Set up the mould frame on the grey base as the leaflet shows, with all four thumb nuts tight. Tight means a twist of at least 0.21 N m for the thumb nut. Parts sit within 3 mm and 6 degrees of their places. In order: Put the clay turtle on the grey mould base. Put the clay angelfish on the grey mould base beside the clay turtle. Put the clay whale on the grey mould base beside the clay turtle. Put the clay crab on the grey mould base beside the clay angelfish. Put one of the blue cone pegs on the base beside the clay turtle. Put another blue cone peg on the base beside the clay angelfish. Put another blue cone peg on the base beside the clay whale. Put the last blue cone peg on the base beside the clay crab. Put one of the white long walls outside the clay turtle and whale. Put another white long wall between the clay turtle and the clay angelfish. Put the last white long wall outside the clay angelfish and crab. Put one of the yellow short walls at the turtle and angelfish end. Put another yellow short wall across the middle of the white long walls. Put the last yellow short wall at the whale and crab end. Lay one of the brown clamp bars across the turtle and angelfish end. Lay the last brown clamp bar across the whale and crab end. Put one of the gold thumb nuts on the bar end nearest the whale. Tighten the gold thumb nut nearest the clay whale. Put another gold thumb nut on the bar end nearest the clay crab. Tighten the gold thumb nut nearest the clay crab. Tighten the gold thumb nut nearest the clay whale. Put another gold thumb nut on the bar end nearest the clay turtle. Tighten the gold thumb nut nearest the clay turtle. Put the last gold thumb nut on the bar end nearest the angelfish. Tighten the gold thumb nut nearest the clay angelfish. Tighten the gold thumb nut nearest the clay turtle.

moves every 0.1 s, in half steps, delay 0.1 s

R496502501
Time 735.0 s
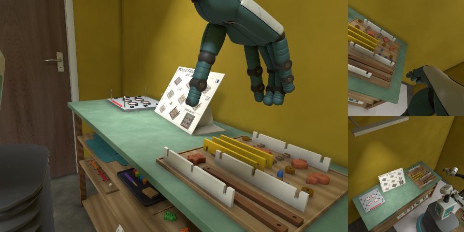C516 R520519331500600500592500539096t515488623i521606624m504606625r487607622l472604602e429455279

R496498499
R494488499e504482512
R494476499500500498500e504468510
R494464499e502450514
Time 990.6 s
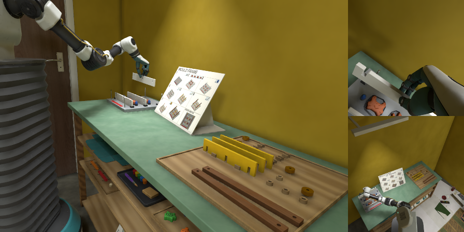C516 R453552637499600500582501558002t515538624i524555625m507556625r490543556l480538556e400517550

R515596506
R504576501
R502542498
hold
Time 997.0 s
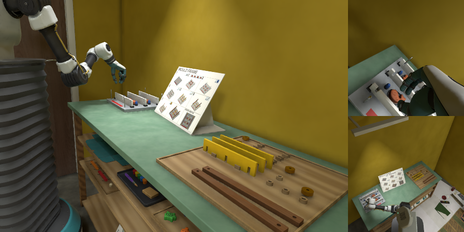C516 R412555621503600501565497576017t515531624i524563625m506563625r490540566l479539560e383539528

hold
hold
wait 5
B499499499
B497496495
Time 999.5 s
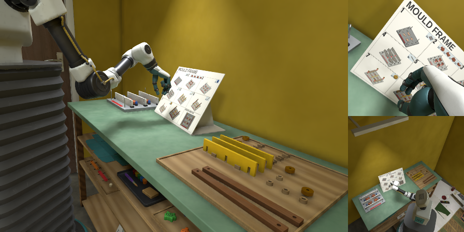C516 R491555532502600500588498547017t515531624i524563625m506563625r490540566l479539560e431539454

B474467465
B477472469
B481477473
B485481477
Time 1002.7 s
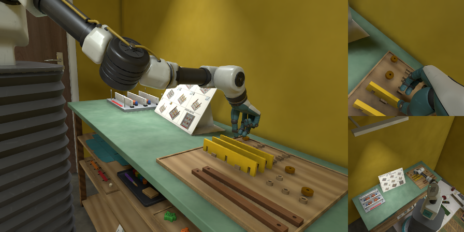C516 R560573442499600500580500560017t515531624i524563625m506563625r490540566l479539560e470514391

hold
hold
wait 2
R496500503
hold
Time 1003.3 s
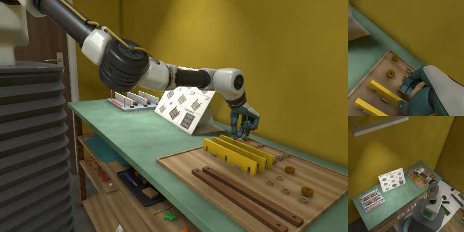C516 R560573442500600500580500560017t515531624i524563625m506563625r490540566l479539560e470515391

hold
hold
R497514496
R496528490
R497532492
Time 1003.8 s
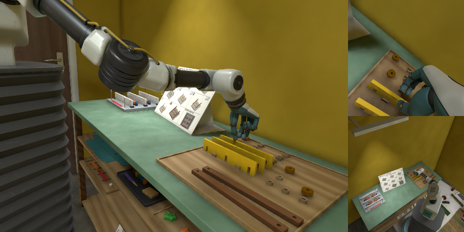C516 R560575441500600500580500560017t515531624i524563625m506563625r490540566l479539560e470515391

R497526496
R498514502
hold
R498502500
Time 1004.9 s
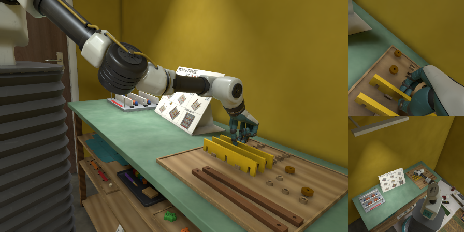C516 R560579441500600500580500560009t515534624i524559625m506558625r490540566l479539560e469517393

Rt500504500i500495500m500495500
Rt500504500i500495500m500497500
Rt500501500i500498500
Rt501510496i499496498m499495497r500500499l500500499
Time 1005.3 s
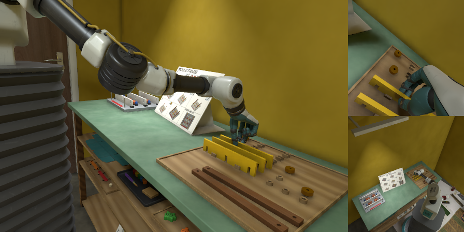C516 R560578441500600500580500560005t515535625i524556626m507556626r490540566l479539560e469516393

Rt502520492i498492496m499490495r500500497l500500497
Rt503526489i497489495m499487493l501500497
Rr500500497
Ri497488495r500500497l501501497
R498486500
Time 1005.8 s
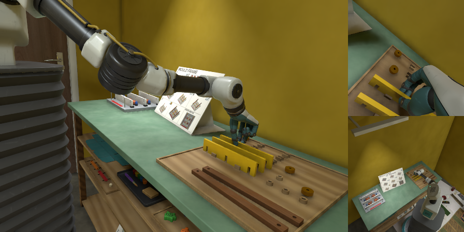C516 R560579441500600500580500560002t515538624i523555625m507555625r490540562l479539557e469517393

R498464500r500500497l500500498
R500438500r500500497l500500498
R500420500
R498404500r500501498l500501498
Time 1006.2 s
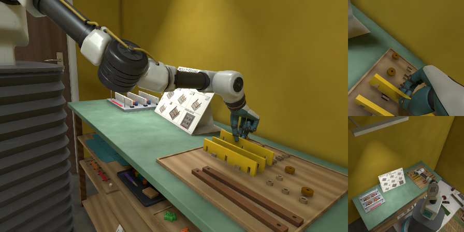C516 R560571441500600500580500560002t515537624i523555625m507555625r491540559l479540554e471512387

R496392501
R493384505
R486384512500496500500r499501499l500501499
R471392531502492500500
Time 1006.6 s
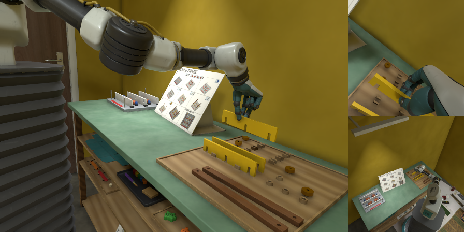C516 R559549441500600500580500560002t515538624i523555625m507555625r491541557l479541552e476497377

R449410551500484500500
R432436568500478502500i498489495r500501499
R419460578500474502500
R414484583500474502500
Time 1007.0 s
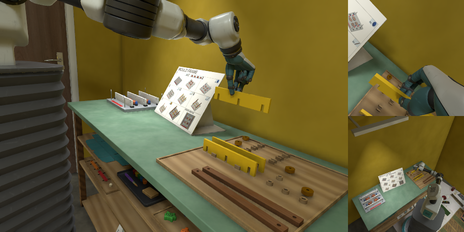C516 R549533452500600500573500569002t515538624i523555625m507555625r490542556l478541551e478487374

R413494587500472500500
R413500589500472500500
R413500589500472500500
R411500587500472500500
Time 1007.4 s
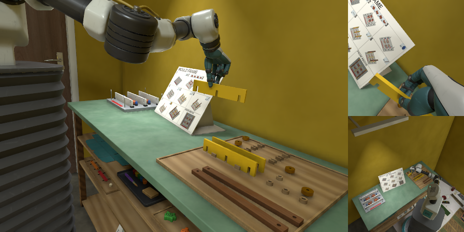C516 R532531469500600500559500581002t516538624i523555625m507555625r490542556l478541551e475505385

R413500587500472500500
R413502587500472500500
R413502587500472500500
R421500578500474500500t502524490m498487493r500501500
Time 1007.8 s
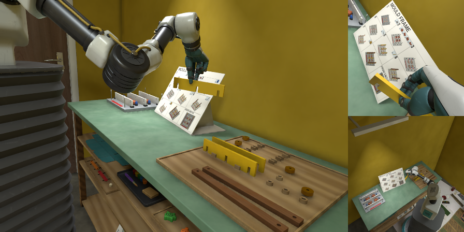C516 R515531486500600500542500591002t516538624i523555625m507555625r490542556l478541551e466522406

R435500563500480500500
R458500541500488500500
R479502520500494500500
hold
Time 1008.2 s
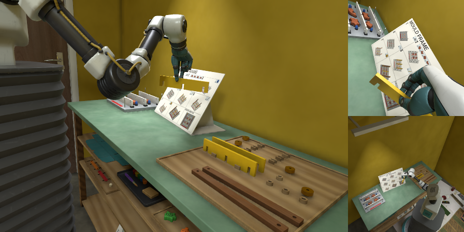C516 R504531497500600500530500595002t515538624i523555625m505555625r490543556l478541551e460527419

hold
hold
hold
Rt502523490i499489496l501499503
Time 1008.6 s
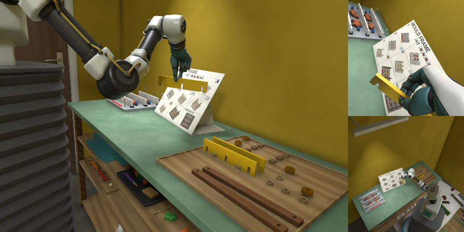C516 R504531497500600501530500595002t515538624i523555625m505555625r490543556l478541551e460527419

hold
Rl501499503
Rl501499502
Rl501498502
hold
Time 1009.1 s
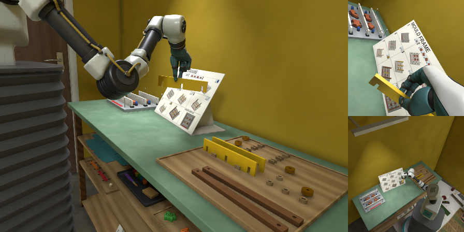C516 R504531497500600501530500595002t515538624i524555625m505555625r490543556l479538556e460527419

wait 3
B502503505
B509511518
R496500503 B519522536
B527533552
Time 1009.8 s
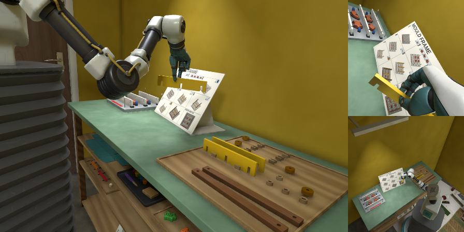C516 R499531508500600501525499597002t515538624i524555625m505555625r490543556l479538556e458527429

B530538561
B531539563
B527534555
B520525541
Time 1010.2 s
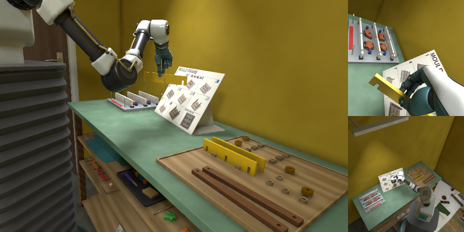C516 R478531546500600500510500599002t515538624i524555625m505555625r490543556l479538556e450527463

B511514523
hold
hold
hold
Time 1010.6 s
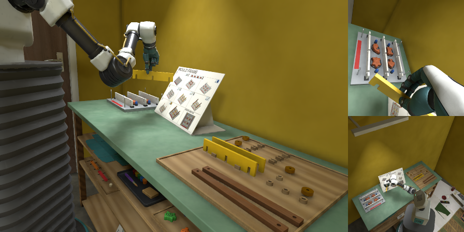C516 R468531558500600500504500600002t515538624i524555625m505555625r490543556l479538556e450526467

hold
hold
hold
hold
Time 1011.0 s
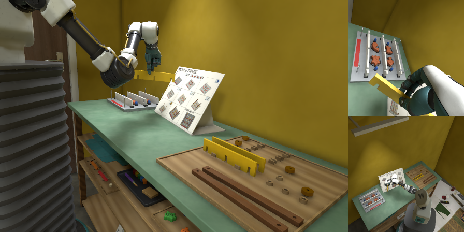C516 R468531558500600500504500600002t515538624i524555625m505555625r490543556l479538556e448527468

hold
hold
hold
R492500515500490500500
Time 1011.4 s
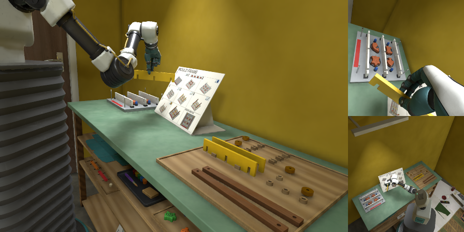C516 R469531557500600500505500600002t515538624i524555625m505555625r490543556l479538556e449526468

R481500535500480500500
R471502557500470500500
R466502566500464500500
R465500571500460500500
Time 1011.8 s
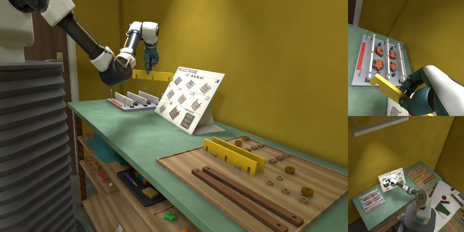C516 R464532567500600500486500599002t515538624i524555625m505555625r490543556l479538556e442525481

R465502571500460500500
R465508571502460500500
R463520571502460500500
R466546564502464500500
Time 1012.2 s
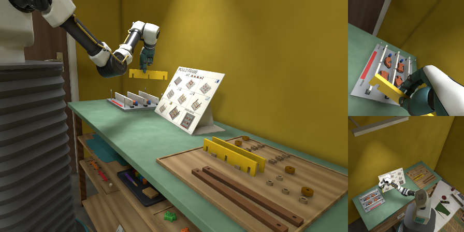C516 R456533582500600500459500591002t515538624i524555625m505555625r490543556l479538556e435519497

R469572558500468500500
R480596538500478500500
R489602520502488500500
R499592504502496498500
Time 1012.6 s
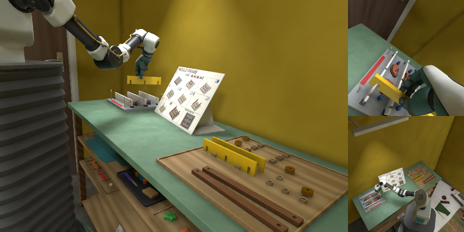C516 R451547591499600499445501584002t515538624i524555625m505555625r490543556l479538556e430515504

R502568498
R503538495
hold
hold
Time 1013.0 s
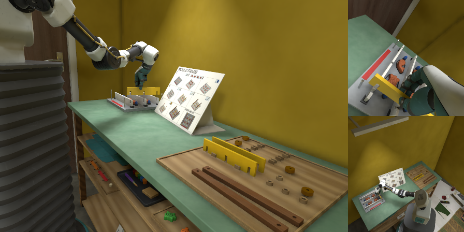C516 R451559592500600499444501583002t515538624i524555625m505555625r490543556l479538556e429516504

hold
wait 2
R503500495
R505500493
hold
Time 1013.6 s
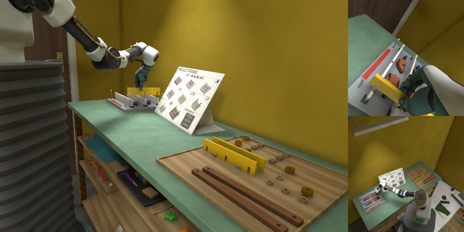C516 R452559592500600500444501583002t515538624i524555625m505555625r490543556l479538556e429516504

hold
hold
R500514498506498499500
R500528498510494498500
R499538496508494497500
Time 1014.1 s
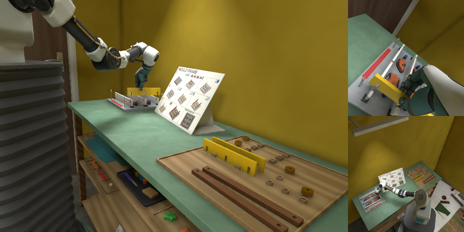C516 R452562592501600503443498582002t515538624i524555625m505555625r490543556l479538556e429517503

R501534496
R499534496502500500500
R501528496
R501518496
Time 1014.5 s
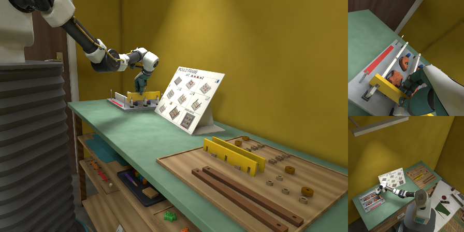C516 R452568592502600504442497581002t515538624i524555625m505555625r490543556l479538556e428518502

hold
hold
hold
R500500498
R500502498500500498500
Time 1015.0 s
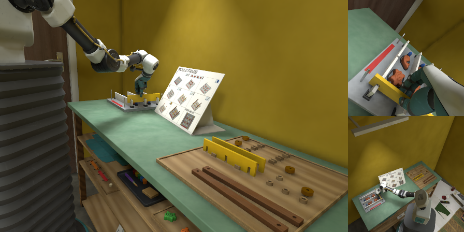C516 R452569592502600505442497581002t515538624i524555625m505555625r490543556l479538556e428518502

R500510498
R500520498
R501526496
R499526496
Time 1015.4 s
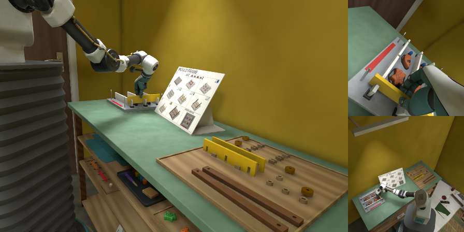C516 R452572592503600504442498581002t515538624i524555625m505555625r490543556l479538556e428518503

R501522496
R500516498
hold
hold
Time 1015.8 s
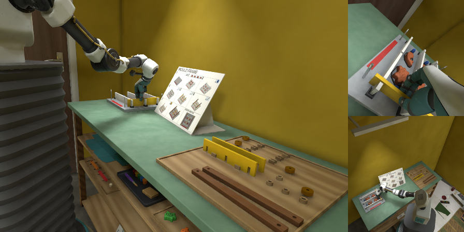C516 R452576592503600504442498581002t515538624i524555625m505555625r490543556l479538556e428517503

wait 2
R499502496
R497502496502498500500
hold
R500504498500498502500
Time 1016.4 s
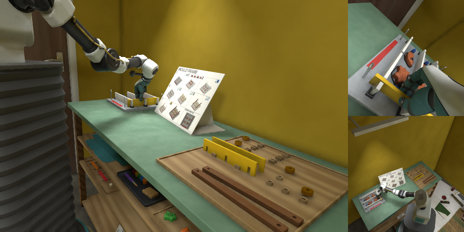C516 R451576592503600505441498581002t515537624i524555625m505554625r490543556l479538556e428518503

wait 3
Rt501512496i499495498m500494497l500499501
Rt500501500i500500501m500499500l500500501
Rt500498500i500502500m500502500l500501500
Rt500496500i500504500m500504500l500501499
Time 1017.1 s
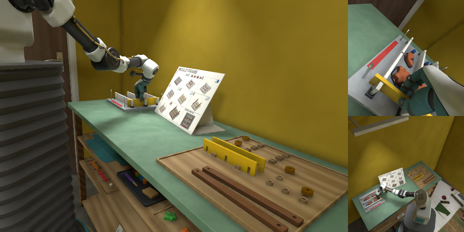C516 R451576592502600505441497581006t515534624i524556625m505556625r490543556l479539556e428517504

Rt500495500i500507500m500508500r500499502l500500501
R501500496500500500500t500495500i500506500r500500504
Rt500498500m501504500r500499504l500500503
Rl501500502
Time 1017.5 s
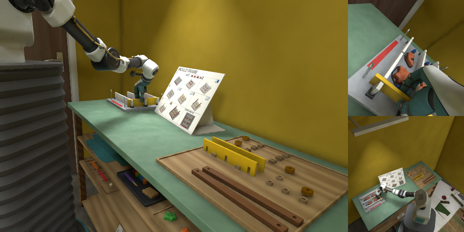C516 R451576592502600504441498581017t515530624i524562625m506563625r490542560l478538558e428517504

R501486496t500501500r500497504
R502460498r500498504l501501501
R509448482502508500500i499500500r500499504l500501501
R523454456500520500500
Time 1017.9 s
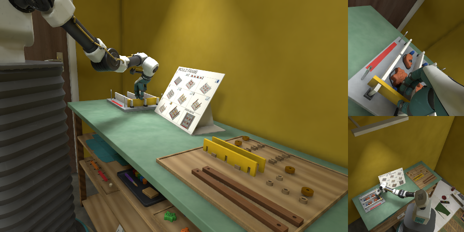C516 R452569592502600505442497581017t515531624i524563625m506563625r490540564l479539559e428519502

R535476429498532500500r500500502
R541488418498536500500
R541500416498538502500
R541502416498538502500
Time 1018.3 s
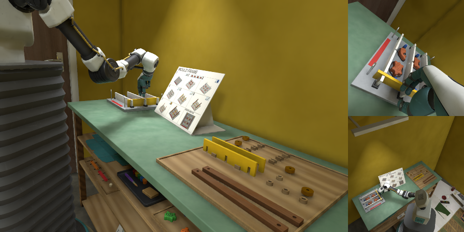C516 R459566577503600503462498593017t515531624i523563625m506563625r490540566l479539560e432530484

R541502418498538502500
R541502418498538502500
R536502425498534502500
R529502441500528500500
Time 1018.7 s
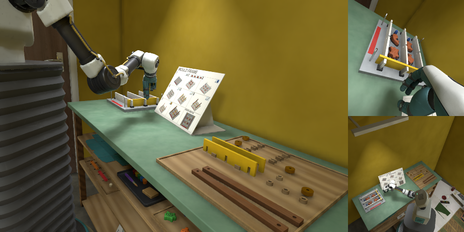C516 R467566562503600502487498599017t515531624i523563625m506563625r490540566l479539560e437535466

R520502460500518500500
R511502480
hold
hold
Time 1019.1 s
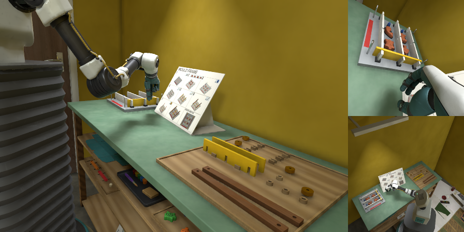C516 R469566557503600502495499600017t515531624i523563625m506563625r490540566l479539560e439535460

hold
hold
B500500497
B498499486
B495497469
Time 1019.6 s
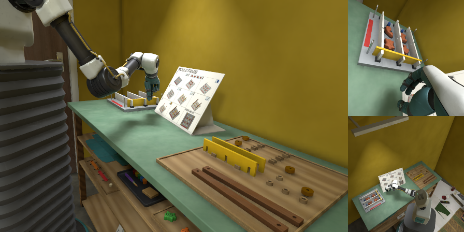C516 R472566554503600501498499600017t515531624i523563625m506563625r490540566l479539560e439535459

B492495453
B490494440
B489493431
B489493428
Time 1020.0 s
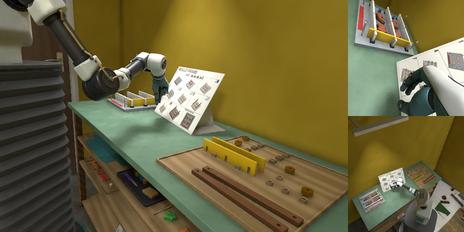C516 R486566530503600501513499599017t515531624i523563625m506563625r490540566l479539560e440535441

B489493430
B489493437
B491494448
B494496463
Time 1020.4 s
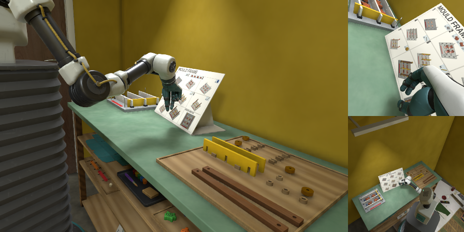C516 R499566497503600501531498595017t515531624i523563625m506563625r490540566l479539560e436536422

B497498480
hold
hold
hold
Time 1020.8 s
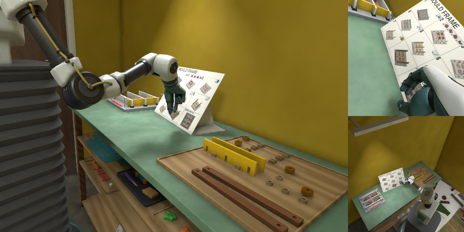C516 R500566494503600501533498594017t515531624i523563625m506563625r490540566l479539560e434536419

hold
hold
R517502481500506500500i500501500m500501500
R538502459500512500500
